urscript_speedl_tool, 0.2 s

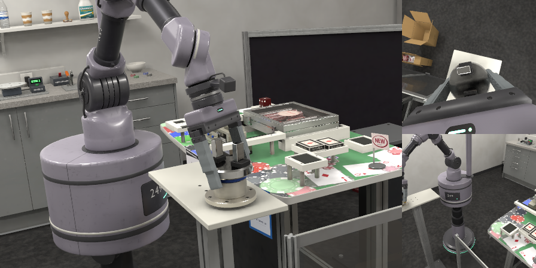R 31 376 1060, 24 95 -20, -64 0 -77, 94. Camera 1552, -2 26 96, 100 8 0

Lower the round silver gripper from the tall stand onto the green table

speedl(in_tool([0.026, 0.000, -0.088, 0.00, 0.00, 0.00]), a=5)
rq_move(65)
